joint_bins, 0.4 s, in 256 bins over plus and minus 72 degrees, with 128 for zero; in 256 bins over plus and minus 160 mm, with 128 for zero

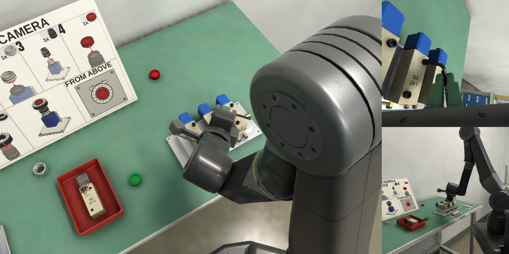R joints -50 35 129 -118 51 79, 431 255 928, 87 -3 -50, 49 -13 86, 4. Torso joints 421. Base. Camera 25 233 1594, 46 12 -88, 25 -97 -1

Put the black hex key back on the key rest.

122 121 123 154 123 108 1 128 128 128 128
